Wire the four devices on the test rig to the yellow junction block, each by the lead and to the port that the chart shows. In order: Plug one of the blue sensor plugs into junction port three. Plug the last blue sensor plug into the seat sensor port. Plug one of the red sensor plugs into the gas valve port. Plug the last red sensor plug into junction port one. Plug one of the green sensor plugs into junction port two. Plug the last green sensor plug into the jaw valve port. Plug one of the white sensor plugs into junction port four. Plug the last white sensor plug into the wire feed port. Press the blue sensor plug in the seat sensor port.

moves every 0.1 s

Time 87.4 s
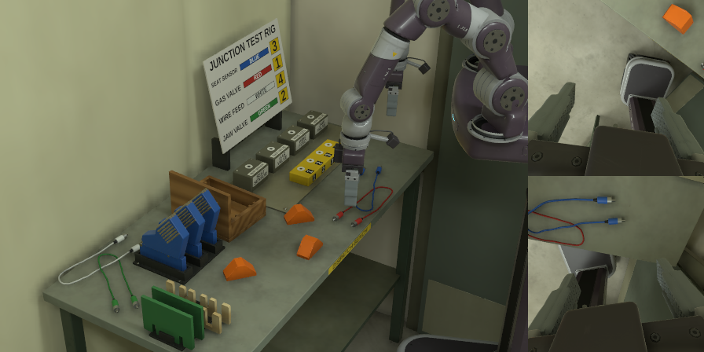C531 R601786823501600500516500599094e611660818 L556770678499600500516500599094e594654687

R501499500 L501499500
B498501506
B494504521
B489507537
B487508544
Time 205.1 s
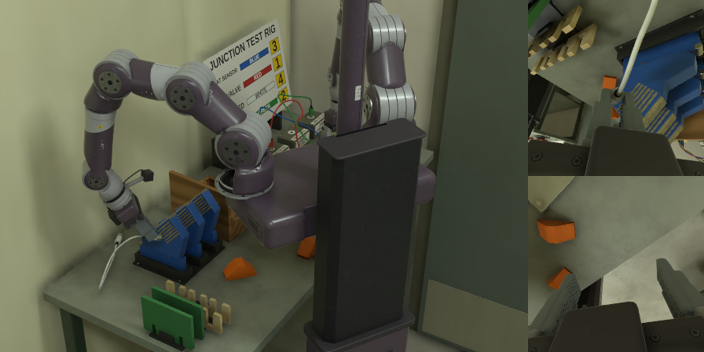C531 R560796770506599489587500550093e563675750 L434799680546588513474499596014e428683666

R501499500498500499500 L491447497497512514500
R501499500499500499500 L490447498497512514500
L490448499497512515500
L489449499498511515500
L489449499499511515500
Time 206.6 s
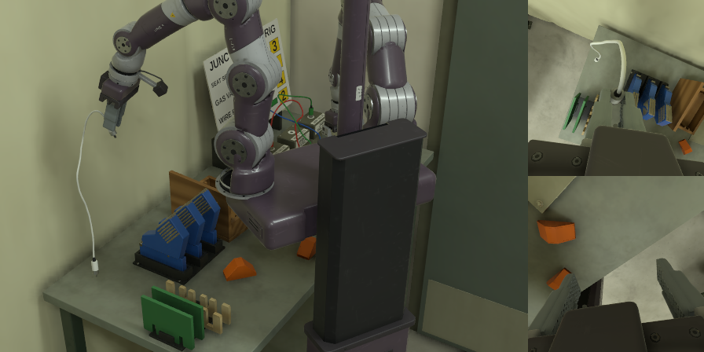C531 R560796770505599491587500550093e563675749 L415723680468594513537500593014e491638649

R500500498502499501500 L489457502507511514500e527497490
R500499499502500501500 L490457502507511514500
R500499499 L490455502508510514500
R500499499501500501500 L491453502508511513500
R501498499502497501500 L493452504507512511500
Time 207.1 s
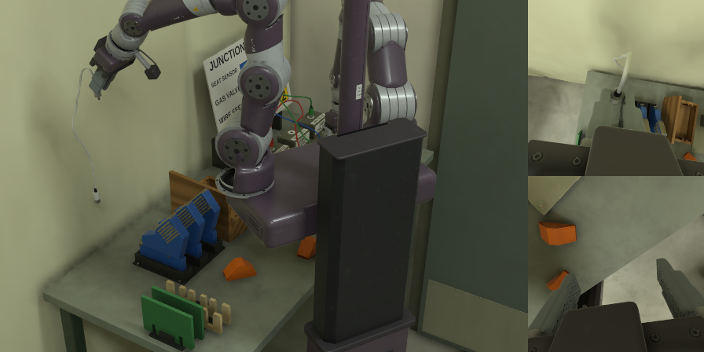C531 R560797770504600494586500551093e564674749 L410701682451581531553499585014e504638645

R501496501502494501500 L496455508506512508500
R501492504502489501500 L505467519503513504500
R501488507502484502500 L514481530500514500500
R501486509502482502500 L523490539499515498500
R501487509503481502500 L528495543499516498500
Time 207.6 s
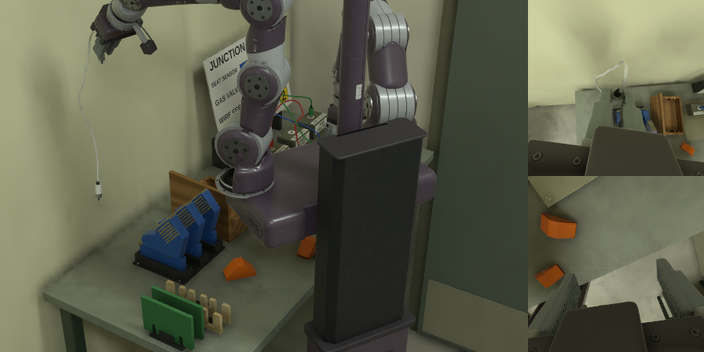C531 R560792773501600498572500569093e565671747 L414683694456576548574500568014e505638644

R501488508503481502500 L533499543499517498500
R501489507503482503500 L537502542499517498500
R501491504502482504500 L540503540499517498500
R501493501502482504500 L543504537499517498500
R500495498503482505500 L546505533499516498500
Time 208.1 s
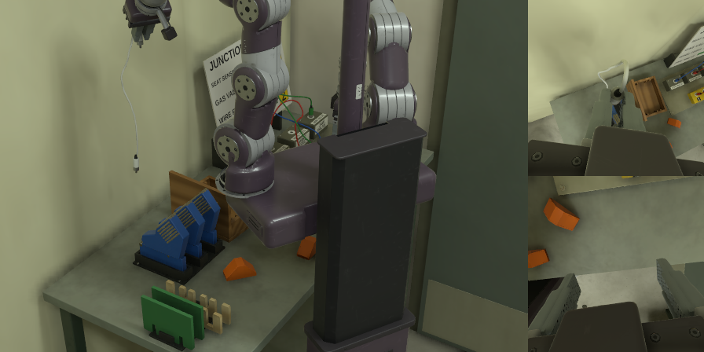C531 R560787776495600502544500590093e569667744 L434684717473578556590501543014e503638640

R500497495503482506500 L547505528498516498500
R500499493502483506500 L547505523498516498500
R500501491502484506500 L545506519499515498500
R500502489501486506500 L542505514499513499500
R500502488501487506500 L538504510499512499500
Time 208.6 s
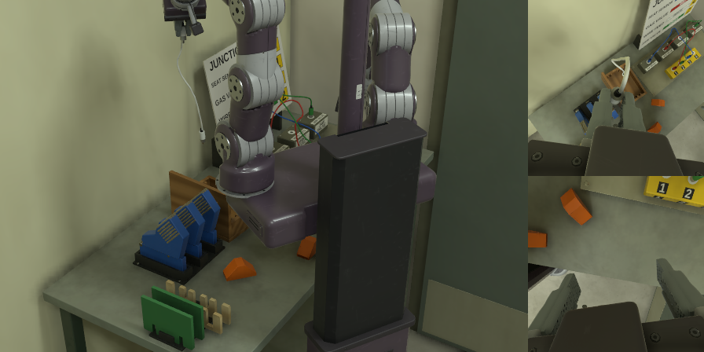C531 R560787773483599503518500598093e573668740 L455686728488580559598500519014e500638637

R500502489501489505500 L532503507499511499500
R500502490500490505500 L527503504499509499500
R500502491500492504500 L522502503500507499500
R499501493500493503500 L517502503500506499500
R499500495500495503500 L512501502499505499500
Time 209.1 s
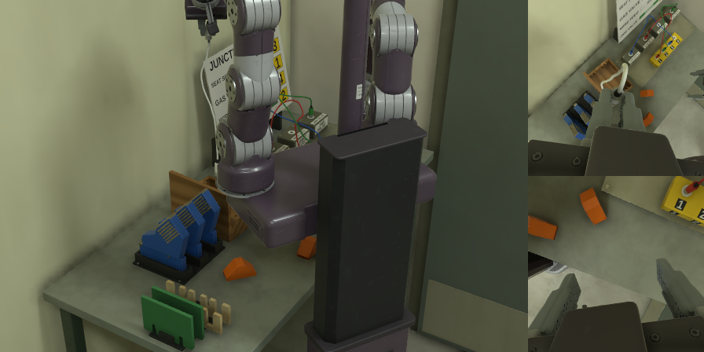C531 R560789768473596500498500600093e576671738 L471688732499581559600500502014e499638635

R500499497500496502500 L507500501499503500500
L503500500500502500500
hold
R500499499
L500499499
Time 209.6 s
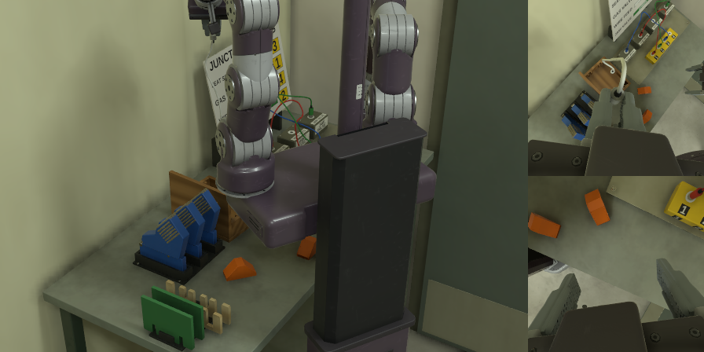C531 R560788768472596499495500600093e577671738 L473688733501581558600500498014e498638636

hold
hold
hold
R499499498 L499500498
hold
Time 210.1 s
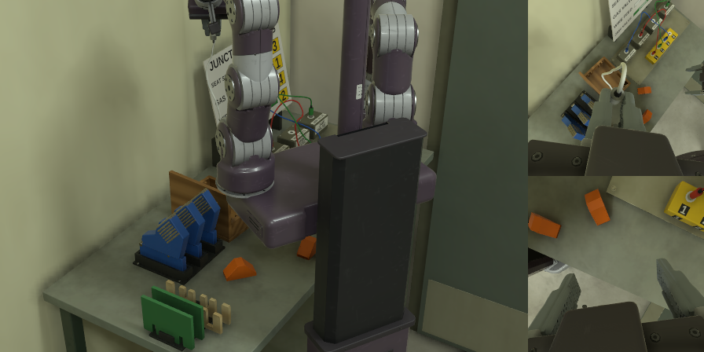C531 R560788767472596499495500600093e577671737 L473688733501581558600500498014e498638635

hold
L500499499
hold
hold
B500499501
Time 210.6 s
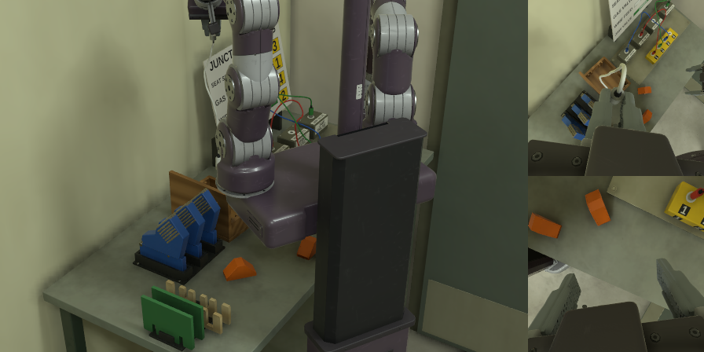C531 R559788767472596499495500600093e577671737 L473688733501581558600500498014e498638635

B499494504
B498487510
B498480516
B497473521
B496465526
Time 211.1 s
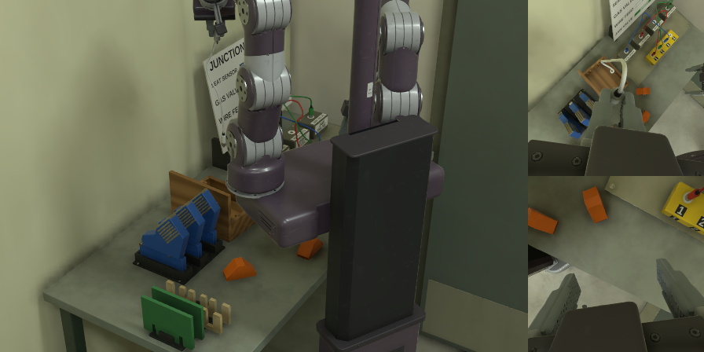C531 R562788771472596498490500600093e581671742 L476688732499581558600499503014e507638637

B496459532
B496454536
B495448540
B494443544
B494439547
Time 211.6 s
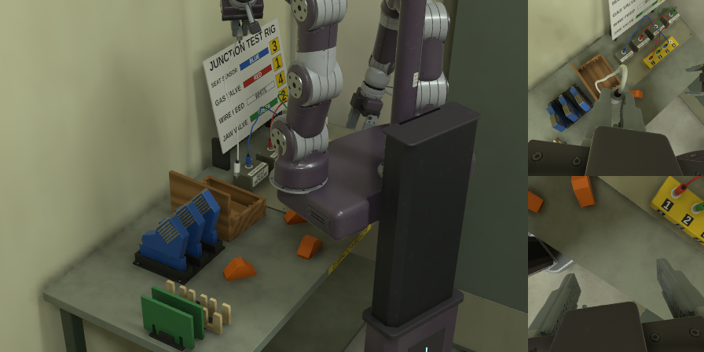C531 R570788783473596494476500597093e592671757 L490688733491581557599499517014e534638642

B495436550
B495433552
B494431554
B494429554
B494429555
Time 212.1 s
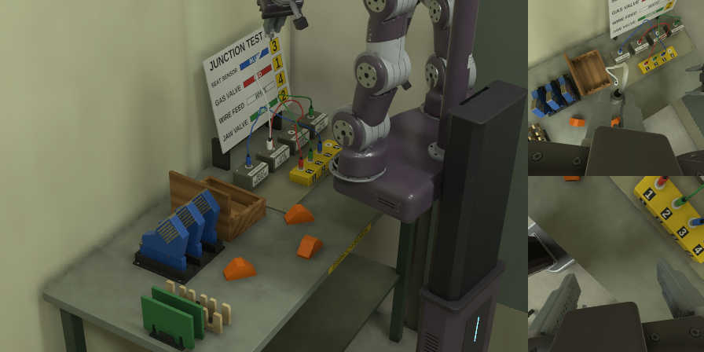C531 R578788802474596488458500591093e605671780 L510688737480581555593499536014e570638657

B495430555
B495431554
B494432552
B494435550
B495439547
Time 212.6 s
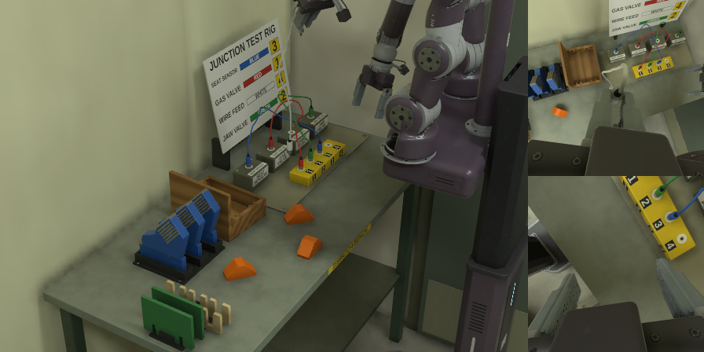C531 R581788820477596484442500582093e612671806 L527688745470581550585500552014e603638678

B495443544
B495447541
B495453537
B496459532
B496465527
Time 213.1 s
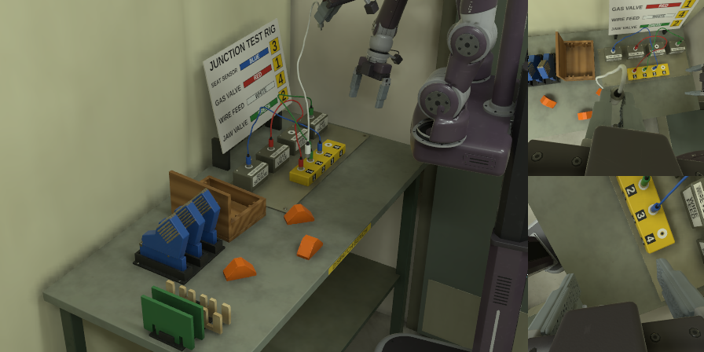C531 R582788837480596480430500571093e614671826 L540688754462581544576500565014e624638698

B497471522
B498478517
B498486511
B499494505
hold
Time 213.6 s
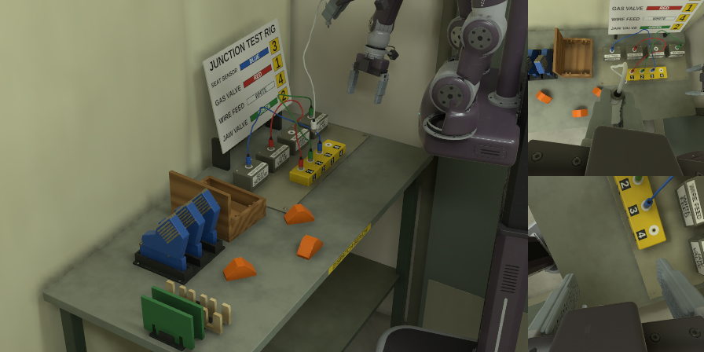C531 R581788843481596479426500567093e614671834 L544688758460581542572500570014e631638706

hold
hold
hold
hold
hold
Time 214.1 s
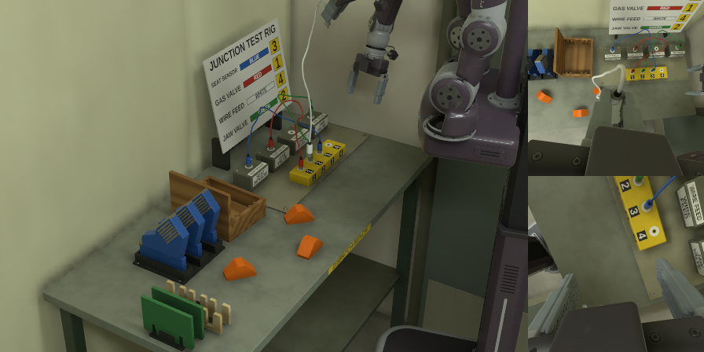C531 R581788843481596479426500567093e614671834 L544688757460581542572500569014e631638706

hold
hold
hold
hold
hold
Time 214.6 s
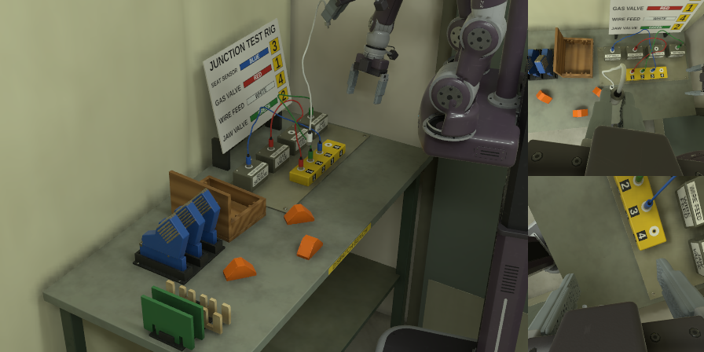C531 R581788843481596479426500567093e614671834 L544688757460581542572500569014e631638706

hold
hold
hold
hold
hold
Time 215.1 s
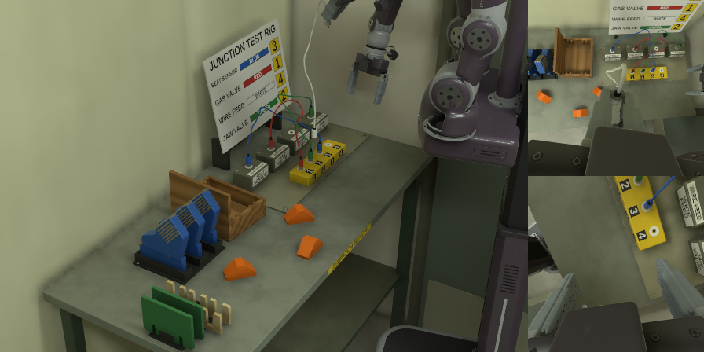C531 R581788843481596479426500567093e614671834 L544688757460581542572500569014e631638706

hold
hold
R501501499500499500500 L505505504500501500500
R501502499499497501500 L509512510499503499500
R501504499499496501500 L513516514498505499500
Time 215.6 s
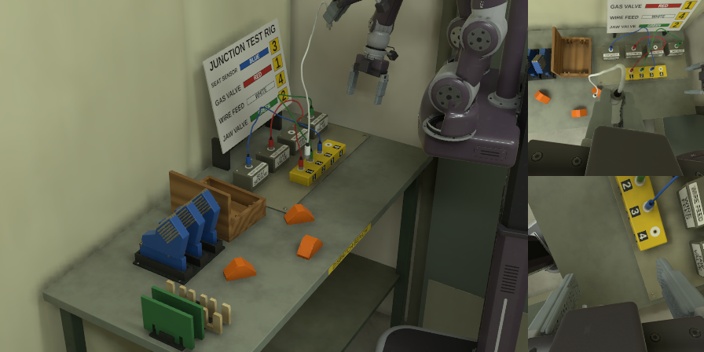C531 R581789842481596478424500565093e614671834 L546691759461582542573500568014e631638706

R501505500499496501500 L514518517498505499500
R501506500499495501500 L517520521498506498500e493496499
R501506499498493501500 L520521523498507498500
R501508499498492501500 L523524527498508497500
R502509499498492502500 L525526530498508497500
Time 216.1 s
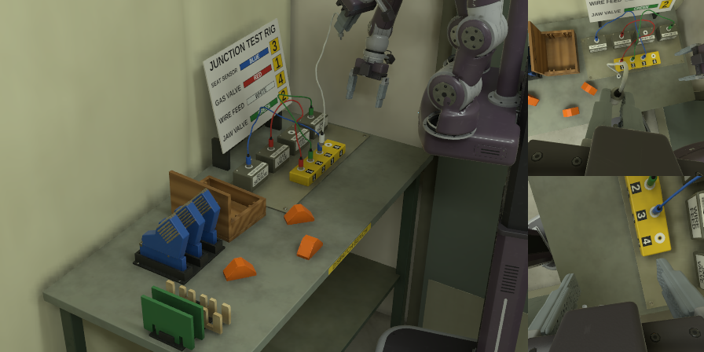C531 R581793842482595473417501556093e613675837 L555702771468585542580501559014e626637705

R502509499498491502500 L527527533497509497500
R502510499498490502500 L529528535497510497500
R502511499497489502500 L529529536497510497500
R502511499497489502500 L528530535497509498500
R502511499497490501500 L526530532497509498500
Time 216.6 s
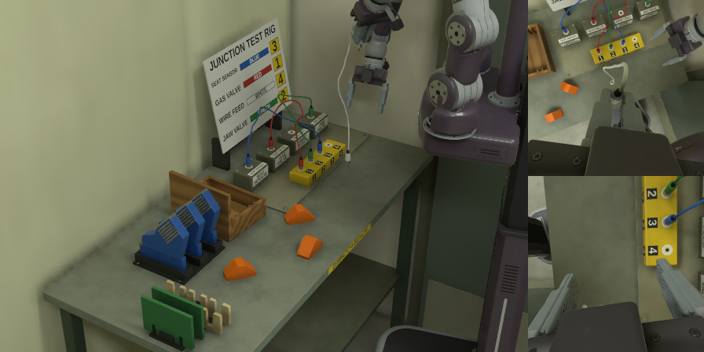C531 R582799842485592465408500540093e611682842 L569718790479589540589501546014e616637715

R503511498497490501500 L524530529498508498500
R503511498498491501500 L521530524498507498500
R503510498498492501500 L518529518498506498500
R502508498498493501500 L513528513498505498500
R502507498498495501500 L509526509499504499500
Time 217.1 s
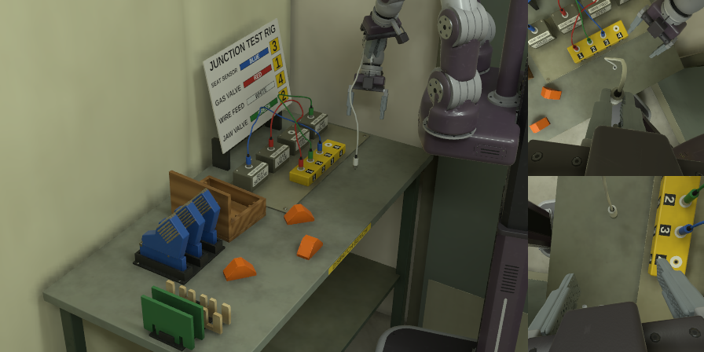C531 R583805842489590458403500524093e609690845 L579734803486592537594500534014e610640730

R502506498499496500500 L507524505499503499500
R501505498500497500500 L504521502499503499500
R501503498500498500500 L502516500
R501502499500498500500 L501512499500501500500
R501501499
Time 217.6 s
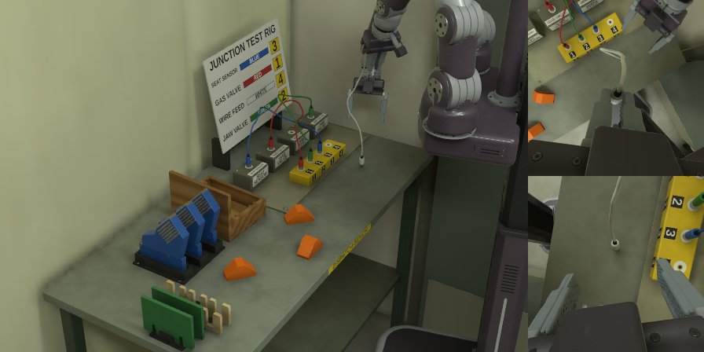C531 R584807842492589456402500519093e608693846 L581744805489593536595500530014e607644738

hold
L501499498
hold
hold
hold
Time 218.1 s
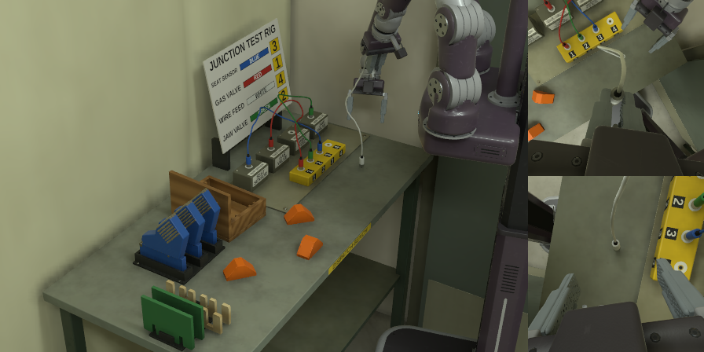C531 R584808842492589456402500518093e608693846 L581746805489593536595500530014e607644738

hold
hold
hold
hold
hold
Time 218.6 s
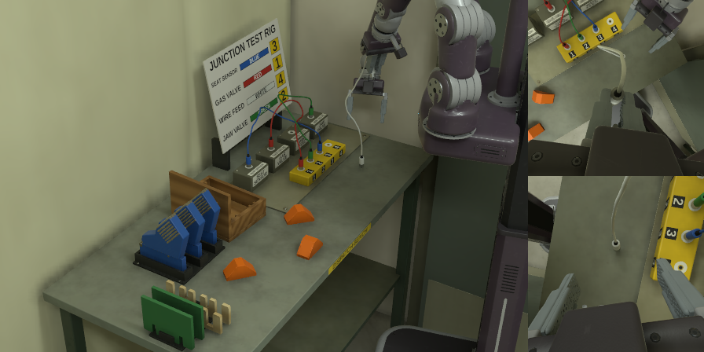C531 R584808842492589456402500518093e608693846 L581746805489593536595500530014e607644738

hold
hold
hold
hold
R499502498502504500460 Le503506496
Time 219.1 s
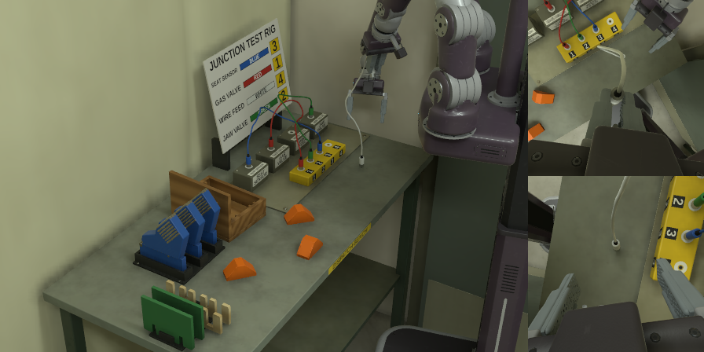C531 R584808842492589456402500518093e608693846 L581746805489593536595500530014e607644738

R497506497505507499460
R495508496508509498476
R494510497510511498500
R496517498509513498500
R501522498505514498500
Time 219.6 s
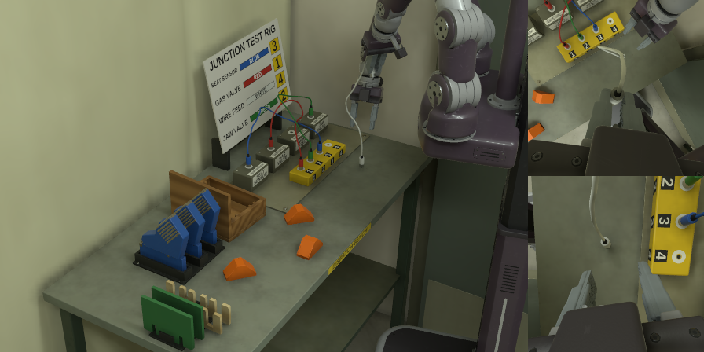C531 R581814841488595470407500536052e606694842 L581746805489593536595500530014e608645737

R507525498498513501500
R512526498492511505500
R513524498489509507500
R512521498488508508500
R509518497489508508500
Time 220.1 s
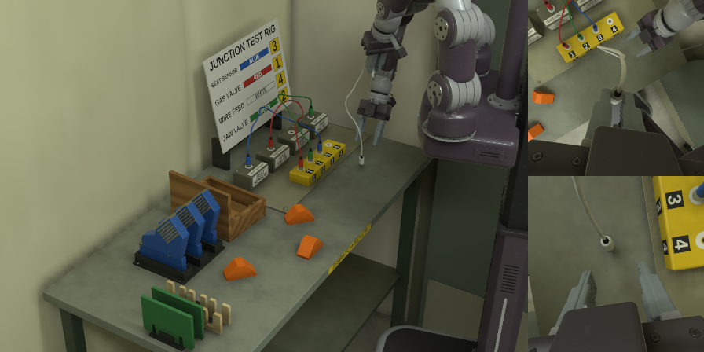C531 R586828840475588460415500553052e613710848 L581746805489593536595500530014e608645737

R507516495491507507500
R503513494493505506500
R500510495496504504500
R500505496
R500501498500501501500
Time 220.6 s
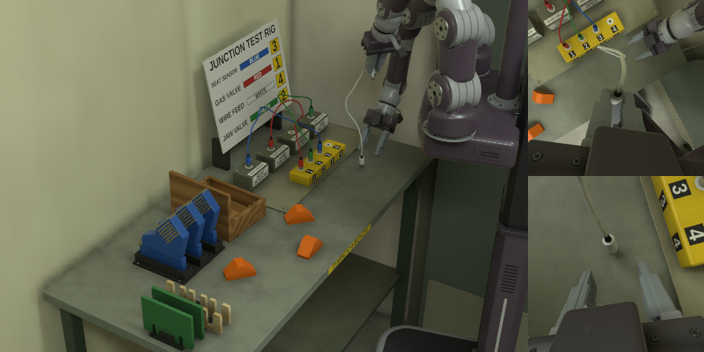C531 R587834838464581453421500561052e618720851 L581746805489593536595500530014e608645737

hold
hold
R496501492501500499488
R491504486502500498500e492501486
R489504484502500498500e493503482
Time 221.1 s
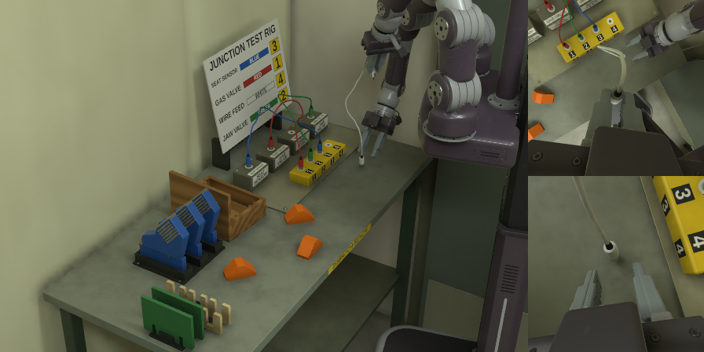C531 R585835836465582454421500561040e616721848 L581746805489593536595500530014e608646737

R490503485e495504482 Le500500499
R493503488501500499500e495503488
R495502491501500499500e495502493
R498501495e497501496
Re500500499
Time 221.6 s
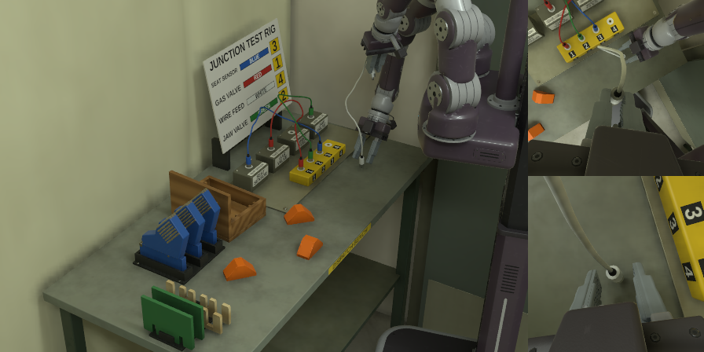C531 R582837830467583456421501561040e613722842 L581746805489593536595500530014e608646737

hold
hold
R500499499500500500460
hold
hold
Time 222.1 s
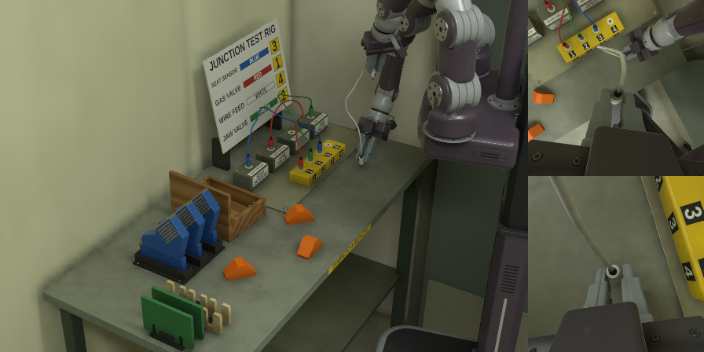C531 R581837830467583456421501561017e613722842 L581746805489593536595500530014e608646736

hold
hold
R501497499
R500494499
R500493498
R500494498
